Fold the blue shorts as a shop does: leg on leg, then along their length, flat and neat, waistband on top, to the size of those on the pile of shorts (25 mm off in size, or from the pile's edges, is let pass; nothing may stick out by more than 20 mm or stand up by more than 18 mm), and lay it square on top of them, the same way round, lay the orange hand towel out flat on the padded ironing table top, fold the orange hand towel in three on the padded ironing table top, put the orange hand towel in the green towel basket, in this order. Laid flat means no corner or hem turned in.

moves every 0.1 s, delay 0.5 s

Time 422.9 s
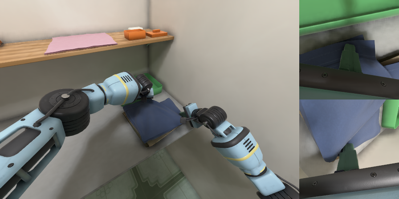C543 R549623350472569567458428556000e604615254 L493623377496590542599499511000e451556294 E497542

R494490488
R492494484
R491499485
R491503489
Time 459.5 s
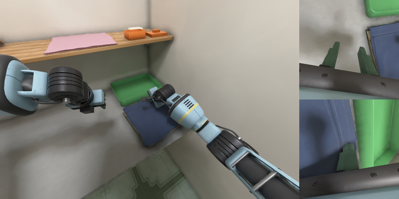C543 R502624379464574557456433560000e569595288 L447588329490586549598500520041e384530268 E497542

hold
hold
R500497500
R500494501
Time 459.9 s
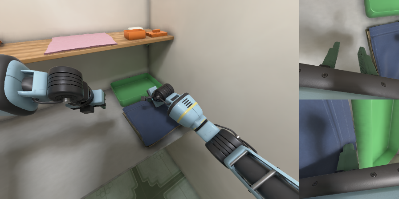C543 R502624380464574557456433560000e568594289 L447588329490586549598500520041e384530268 E497542

R500492501
R500489500
R501487499
R501486497499500500500
R503485494
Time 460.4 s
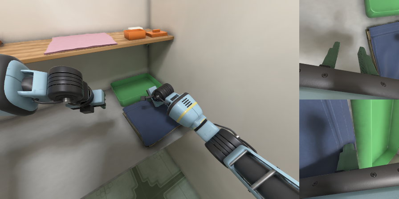C543 R501623380465574557456433560000e568594289 L447588329490587549598500520041e384530268 E497542

R504484491499501499500
R506485486498501498500
R508483481498500498500
R510483476498500498500
